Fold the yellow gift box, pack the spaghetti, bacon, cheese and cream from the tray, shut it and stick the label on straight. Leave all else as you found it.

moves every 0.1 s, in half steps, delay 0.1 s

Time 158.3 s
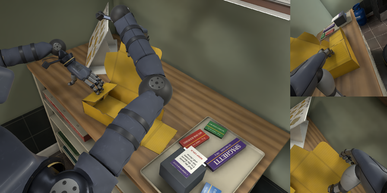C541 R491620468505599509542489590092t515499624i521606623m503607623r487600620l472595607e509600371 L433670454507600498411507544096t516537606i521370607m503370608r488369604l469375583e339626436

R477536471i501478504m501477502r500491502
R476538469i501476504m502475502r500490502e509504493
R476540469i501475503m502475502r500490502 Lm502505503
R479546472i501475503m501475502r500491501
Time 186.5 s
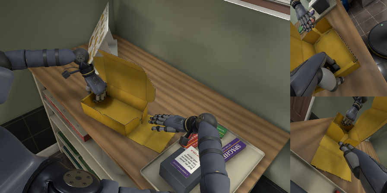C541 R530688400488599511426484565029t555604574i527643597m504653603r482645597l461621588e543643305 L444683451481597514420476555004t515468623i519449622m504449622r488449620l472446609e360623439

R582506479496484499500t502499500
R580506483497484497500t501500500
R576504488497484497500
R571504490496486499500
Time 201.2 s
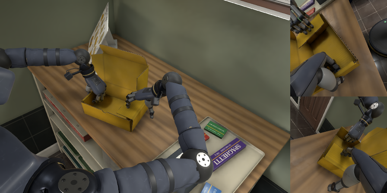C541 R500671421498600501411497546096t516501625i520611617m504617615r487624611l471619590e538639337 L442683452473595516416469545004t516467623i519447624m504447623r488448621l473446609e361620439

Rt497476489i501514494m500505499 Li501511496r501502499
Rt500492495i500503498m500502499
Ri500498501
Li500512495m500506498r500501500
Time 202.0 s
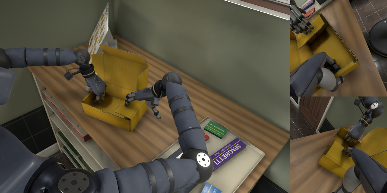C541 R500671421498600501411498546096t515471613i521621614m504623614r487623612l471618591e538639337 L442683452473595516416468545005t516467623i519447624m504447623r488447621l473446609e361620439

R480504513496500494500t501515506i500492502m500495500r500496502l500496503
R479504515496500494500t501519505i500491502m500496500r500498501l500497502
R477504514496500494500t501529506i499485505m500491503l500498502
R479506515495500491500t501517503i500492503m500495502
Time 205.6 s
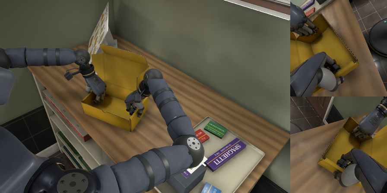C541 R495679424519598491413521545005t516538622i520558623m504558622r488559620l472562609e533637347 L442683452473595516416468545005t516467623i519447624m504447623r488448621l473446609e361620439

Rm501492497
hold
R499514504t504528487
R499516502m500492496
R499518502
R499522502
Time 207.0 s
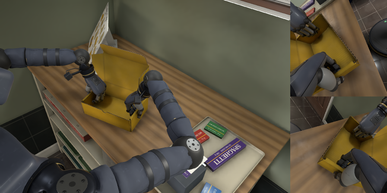C541 R495680424518598492413520545004t516537623i521555623m504556622r488557620l472559609e533638347 L442683452473595516416469545005t516467623i519447624m504447623r488447621l473446609e361620439

hold
L500512500t504470486i501509496m501505497r500502499
L498506499499500502500t501488496i500503499m500502499r500501500
L499500497t500501500i499500500m500499500r500499500l500499500
L499492497500498500500i499500500
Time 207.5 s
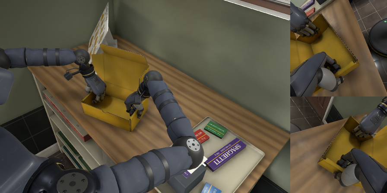C541 R494680424518598492413520545004t516537623i521555623m504556622r488557620l472559609e533638347 L442683452473595516416469545005t516467623i520446624m504446623r488447621l473446609e361620439

R502526501 L497480501500498496500t500502500i500499500m500498500r500498500l500497500
L496470505497498492500t500499500m500499500r500499500l500499500
L490466509494496489500t500504500i500495500m500495500r500494500l500494500
L485464511492494488500i501492500m500492501r500488501l500490500
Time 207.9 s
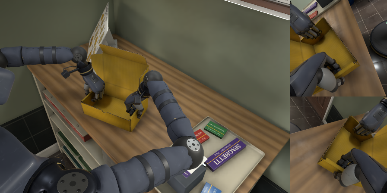C541 R494680424518598492413520545004t515537623i521555623m504556623r488557620l472559609e533638347 L441679452476596515415472544010t515469623i519444625m504444624r488445622l472443609e358619439

L480462513491492485500t500513501i501482500m500482501r500483500l500483501
L476462516490492483500t500504501i502489500m501490501l500491501
L475468518490492483500t500510501i502485499m501484500r500489499l500488500
L473474519489492485500t500504500i501496500m500495500r499496500l500495500
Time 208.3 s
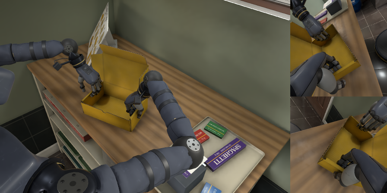C541 R494680425518598492413520545004t515537623i521555623m504556623r488557620l472559609e533638347 L437670453487599508410485541035t515478624i520428625m504428625r488429622l472429610e349619438

L465480527491492485500t500512500i500491500m500490499r499490500l500489500e454502490
L456484534494488487500t500506500i500499501m500499500r500496500l500494500
L443488544496484488500t500512500i500491500m500492500r500489500l500488499
L433492553494484489500t500504500i500497500m500498500r500496500l500496500
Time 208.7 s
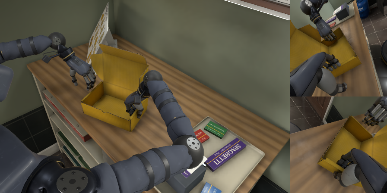C541 R494680425518598492413520545004t515537623i521555623m504556623r488557620l472559609e533637347 L430664458498600502406498535054t515487624i521419625m504418625r487419622l472418610e338620435

L434492562494482489500t500511500i500490500m500490500r500489500l500490498
L442494565497482490500t500503500i500497500m500497500r500497500l501498500
L457496558499484491500t500511500i500490500m500490500r500490500l501494498
Re500508500 L475498552499484493500t500515499i500486500m500485500r500489500l500490495e491498496
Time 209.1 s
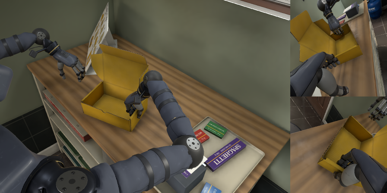C541 R494680425518598492413520545004t515537623i521555623m504556623r488557620l472559609e533637347 L416662470507600499403507522071t515497624i521411625m504411625r488410622l472408608e328623432

L500498549498486495500t501519495i500478495m500478497r500479497l500484491e509494504
L517498548500488496500t500519492i500479491m500483495r500480494l499480488
L527500552499488497500t499513493i500487493m500486494
L528500554499488497500t497507496i500490494m500491495r500491495
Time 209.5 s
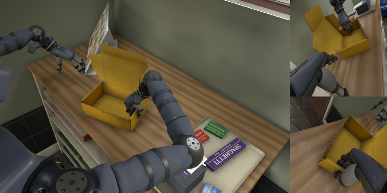C541 R494680425518598492413520545004t515537623i521555623m504557623r488557620l472559609e533637347 L414661480512599499401512512096t516517620i521389622m504390623r487390619l473395602e329622432

L524500546501492498500i500497497l500496496
L521504534501496498500i500500499
L524504514t502501499l500498498
L532504496500498500500
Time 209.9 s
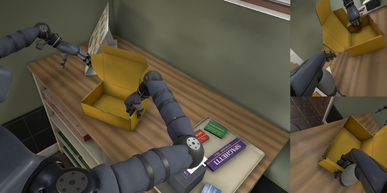C541 R494680425518598492413520545004t515537623i521555623m504557623r488557620l472559609e533637347 L419660489514599499401514505096t513524617i521382617m504381618r487381615l473387596e338623435

L539502483
Re500508500 L538504481e506492502
Re498516499 L526504478
L510502476
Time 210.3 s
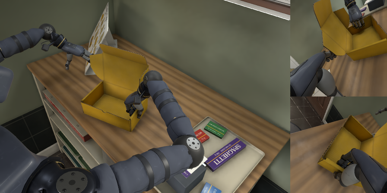C541 R494681425518598492413520545004t515537623i521555623m504556623r488557620l472559609e533637347 L426661486514599500401514504096t515524616i521383617m504381618r487381614l473387596e340622436

L497502471500500500500
L491504464i501499499
L490504461501498498500
L492504462499498497500i501499500
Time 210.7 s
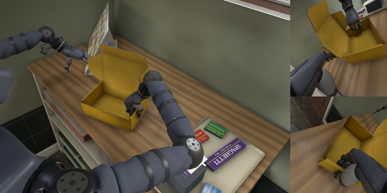C541 R494681425518598492413520545004t515537623i521555623m504557623r488557620l472559609e533638347 L426660479514599500401514504096t515524616i521383617m504381618r487381614l473387596e335622434

L500504461499498497500
L509504461500496496500i502499500
L515506457500492496500i504498500
L522508457500492496500
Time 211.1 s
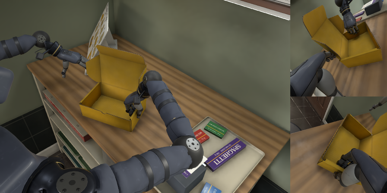C541 R494681425519598492413520545004t515537623i521555623m504557623r488558620l472559609e533638347 L425661471517598500402517500096t515524616i518383617m504381618r487381614l473387596e327622431

L529508460500490496500
Re498510499 L533508466500486496500i504498499e494488498
L536506469501484496500
L538504470501482496500
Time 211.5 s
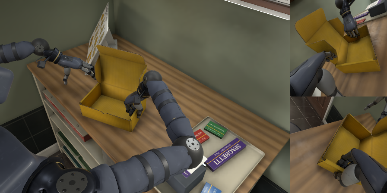C541 R494681425518598492413520545004t515537623i521555623m504557623r488558620l472559609e533638347 L430662461521598502403521491096t515524616i521383618m504381618r487381614l473387596e324621430

L542506471500478496500i501497498
L545506473500476496500
L545506475501474496500i498501500
L541506478501474496500
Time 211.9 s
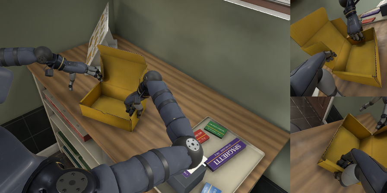C541 R494681425518598492413520545004t515537623i521555623m504557623r488558620l472559609e533638347 L438663455523597506406524475096t515524616i524380616m503382618r487382615l473387596e326619430

L540504486501474496500e533496513
L539504494501472498500r501497498
L539504499501472498500r501496498
L538504502501474496500
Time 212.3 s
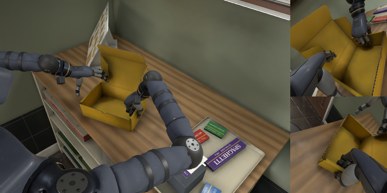C541 R494681425518598492413520545004t515537622i521555623m504557623r488558620l472559609e533638347 L446663450524596512414527457096t515524616i522382616m504381618r487384615l473387596e333618433

L530504506501478498500r500495498
L519502506500486500500
L501502496
L487498484499502502500r500496498
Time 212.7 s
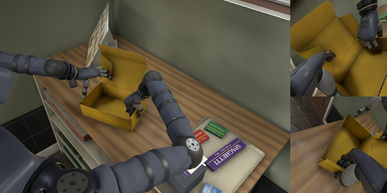C541 R494681425518598492413520545004t515537622i521555623m504557623r488558620l472559609e533638347 L451663450524596517422529444096t515524616i522382616m504381618r488382615l473387595e340620436

L471494471499508504500
L462490461498512506500r500497499
L456490461496514505500e452482481
L451490467496514505500r500499500
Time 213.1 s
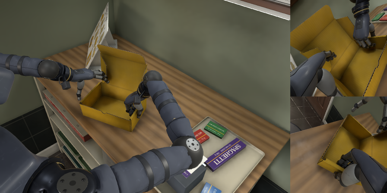C541 R494681425518598492413520545004t515537622i521555623m504557623r488558620l472559609e533638347 L445661444522596515419527448096t515524616i522382616m504381618r488379613l473386595e334619434

L445492480496516505500r500501500
L441494491498516506500r500503501
L430492502498516506500
L422490507496516505500
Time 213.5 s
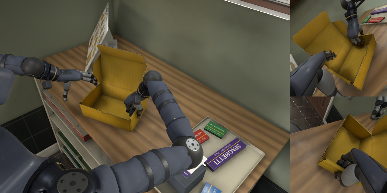C541 R494681425518598492413520545004t515537622i521555623m504557623r488558620l472559609e533638347 L433659438521597511413524457096t515524616i522382616m504381618r488379613l473386595e321617428

L416492511496518505500
L417494514498518506500
L420496515498516506500
L426498518499516504500
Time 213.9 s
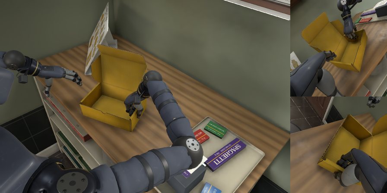C541 R494681425518598492413520545004t515537622i521555623m504557623r488558620l472559609e533638347 L414657439519598507407520468096t515524616i522382616m504381618r488381614l472386595e304618415

L437498518499514504500
L450496517499510504500
L474498511
hold
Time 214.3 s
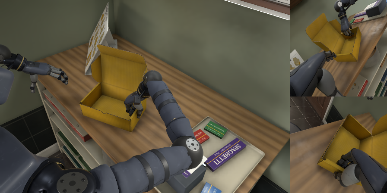C541 R494681425518598492413520545004t515537622i521555623m504557623r488558620l472559609e533638347 L400656442518598505404518477096t515524616i522382616m504381618r488381614l472386595e296621406

hold
hold
hold
hold
L504504506
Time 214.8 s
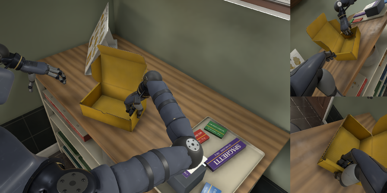C541 R494681425518598492413520545004t515537622i521555623m504557623r488558620l472559609e533638347 L399656442517598505404518477096t515524616i522382616m504381618r488381614l472386595e295621405

L505506509
hold
hold
R503520499t504527488i500489495m501496498
R500516500498500499500t502513495i500495498m500498499r500499500
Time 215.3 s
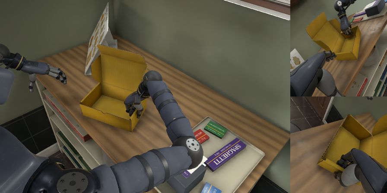C541 R494681425518598492413520545004t515537622i521555623m504557623r488558620l472559609e533638347 L399656443517598505404518477096t515524616i522382616m504381618r488381614l472386595e296621405

R498510499500500500500t500499500i499500500m500501500r500501500
R495500496i499501501l500501500
R492492488499500502500t500499500i500502501m500503501r500503500l500503500
R490480481500500504500t500501500i500501500m500501501r500501500l500502500
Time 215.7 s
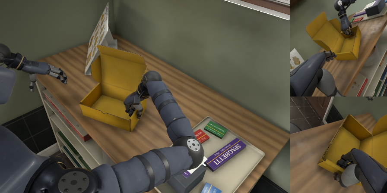C541 R493681424518598492413520545008t514534623i520557624m504558623r488559620l472560609e533638347 L399656444517598504404517477096t515524616i522382616m504381618r488381614l472386595e296621405

R493474475501502507500t500498499i500503499m500503500r500504500l500504500
R493470474503502508500t500494500i500506500m500505500r500505501l500508500
R495468481503500508500t501485501i501518501m500514501r500514501l500514500
R497466490501500507500t501493502i501510502m500507502r499506501l500507500
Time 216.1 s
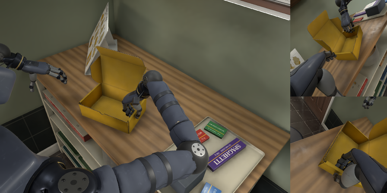C541 R491675419514599494412515546017t514530623i520562624m504563623r488564621l472567610e535638343 L399656443517598505404518477096t515524616i522382616m504381618r488381614l472386595e296621405

R499462493502502505500t500489501i500513501m500512501r499511500l500510500e507480492
R501460492502502505500t500496501i500504501m500505501r500504500l500504500
R503462493502502505500t500488500i500512500m500512500r500512500l500511500
R506466491502502505500t500497500i500503500m500503500r500503500l500504500
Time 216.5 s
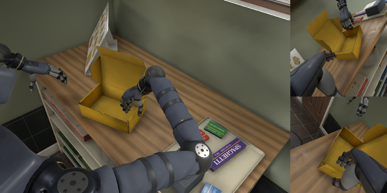C541 R491666418509599495412510547042t515519625i521576625m504575625r488575621l472578610e537634340 L399656444517598504404518477096t515524616i522382616m504381618r488381614l472386595e296621405

R515472491502504505500t500491500i500509500m500509500r500509500l500509499
R527476487502506505500t500497500i500502500m500503500r500503500l500502499 L500500500
R542480480502508505500t500489500i500510500m500511500r500511500l501506499
R555482475502512505500t500497500i500503500m500503500r500503500l500502500
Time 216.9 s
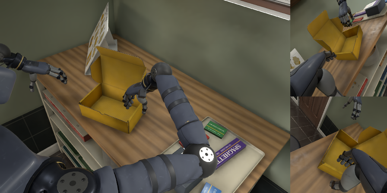C541 R495660415505600497414506550058t515511625i521584625m504584625r488584621l472586609e539633337 L399656444517598504404518477096t515524616i522382616m504381618r488381614l472386595e296621405

R566484470503514503500t500490500i500510500m500510500r500510500l500506499
R571488468503514503500t500495500i500505500m500504500r500504500l500502500
R574490467501514503500t500488500i500512500m500512500r500511500l500509497
R575492468501512503500t500495500i500505500m500505500r500505500l500506498e512490444
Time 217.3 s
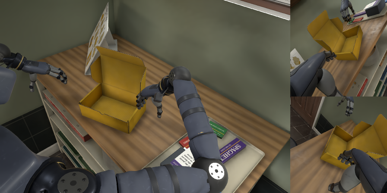C541 R510657409502600499419502559077t515502625i521594626m504593625r487593622l472592608e542632326 L399656443517598505404518477096t515524616i522382616m504381618r488381614l472386595e296621405

R579498469501512503500t500489499i500508499m500511500r500511500l500511495
R582502468500512500500t500494499i500505499m500506500r500507500l500507497
R588504469500512500500t500487495i500513494m501513496r500513496l500508495
R593502468502512501500t500494498i500503499m501503500r500503500l500502499
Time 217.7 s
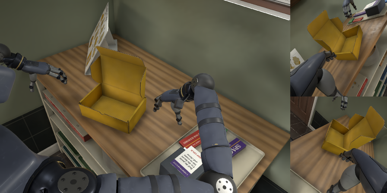C541 R527657402501600499425501566096t515490624i521604625m503604626r487605622l472603603e544631315 L399656443517598505404517477096t515524616i522382616m504381618r488381614l472386595e296620405

R594502469500512500500t500489495i500509495m500509496r500509496l500507496
R596502472500512500500t500495498i500503498m500504498r500504498
R592504475500512500500t500492495i500508494m500510493r500508495l500509493
R586506474500510500500t500498499i500505497m500502499r500502499l499504497e501490492
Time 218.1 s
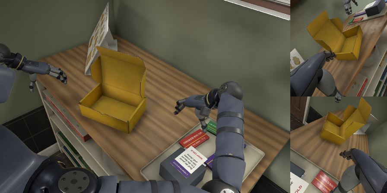C541 R548657395499600500432499573096t515480620i521611622m504613622r487613618l473607600e545631309 L399656443517598505404518477096t515524616i522382616m504381618r488381614l472386595e296620405

R577506475500510500500t500495496i500508493m500507495r500508495l499508494
R569508474500508500500i500504497m500503498r500504497l499506495
R562510473499506497500t499492494i500507494m500507494r500507494l498510491
R558514474499506497500t500495497i500503497m500504497r500503497l499504496
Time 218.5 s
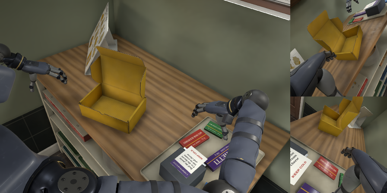C541 R564659390499600500437499577096t515475616i521619616m504620617r487620613l473613596e545629307 L399656443517598505404518477096t515524616i522382616m504381618r488381614l472386595e296620405

R555520475500506500500t501494495i500506495m500506495r500506495l498507493
R553526476500506500500t501497497l498506494
R545528479498506499500t501496496i500506495m500505495r500506495
R540528482t500496496m500504496l499504495
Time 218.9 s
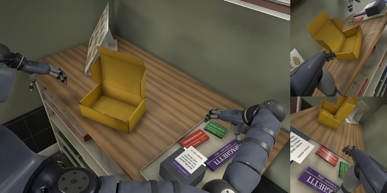C541 R576663384499600500440499580096t515468610i521626611m504626612r487626608l471620589e545630308 L399656443517598505404518477096t515524616i522382616m504381618r488381614l472386595e296620405

R531524487501504498500t500496496i500503497m500504497r500504497l499504495
R522520489
R511510494t500499499
hold
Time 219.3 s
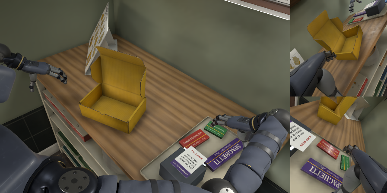C541 R582668381500600500442499582096t515464606i521629607m504630608r487631605l470624584e545631309 L399656444517598505404517477096t515524616i522382616m504381618r488381614l472386595e296620405

R500500500
R500500500
hold
Rt500502502i500497503m500499501
Rt500508508i500492508m500493506r500496503l500499501
Rt501516513i500485513m500489510r500490509l501494507
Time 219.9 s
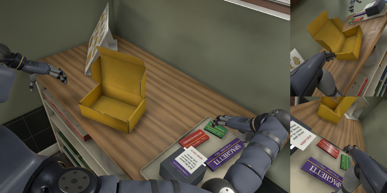C541 R583669381500600500442500581096t515465607i521628609m504630609r487631605l469625584e545631309 L399656443517598505404517477096t515524616i522382616m504381618r488381614l472386595e296620405

Rt500519513i500478514m500481514r500481514l501490510
Rt500516509i500486508m500486510r500485511l502484514
Ri500491505m500487507l501488510
Rr500492504l501492506
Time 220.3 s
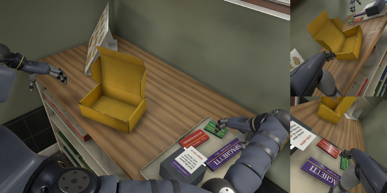C541 R583668381500600500442500581096t515485622i521608623m504612623r487613618l472609599e545631309 L399656444517598505404517477096t515524616i522382616m504381618r488381614l472386595e296620405

Rl500497502
R500502500t500504501i500495501m500495500r500492502l500496502
R501514498t500505502i500498501m500498501l500497502
R501530498t500507501i500498500m500497500
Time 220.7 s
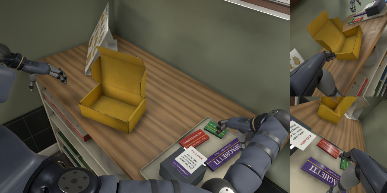C541 R583669381500600500442500581096t516489623i521601626m504604625r487605621l472603603e545631309 L399656444517598505404517477096t515524616i522382616m504381618r488381614l472386595e296620405

R503542497500502500500t499507501i500499500m500495500r500495500l500499501
R503548497t499505500i500495499m500492499r500495500l500495502
R501550496i500495499m500495500r500495500l500497502
R501546498t500505500i500495498m500495500r500495500l500495503e500508500
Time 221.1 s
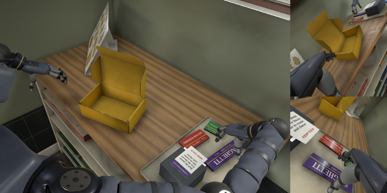C541 R583678381500600500443500582085t515496624i521595627m504598625r487599621l472599605e544634309 L399656444517598505404517477096t515524616i522382616m504381618r488381614l472386595e296620405

R500536500498500499500t500506500i500499499m500495500r500495500l500495502
R500526500t500497500i500501500m500498500r500494500
R500522500t500503500i500496500m500496500l500498501
R500516500t500500499i500498500m500498500r500498500
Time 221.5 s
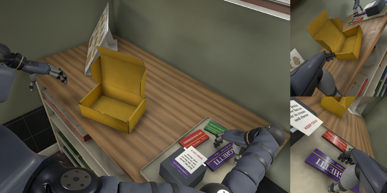C541 R583686380500600499443501582080t515498625i521593625m504593625r487593621l473591609e544636309 L399656444517598505404518477096t515524616i522382616m504381618r488381614l472386595e296620405

R500508500t500500499
R500502500t500498499
Rm500499500
Rt500506500i500496500m500498500r500494500l500494501
Rt500511501i500493500m500496500
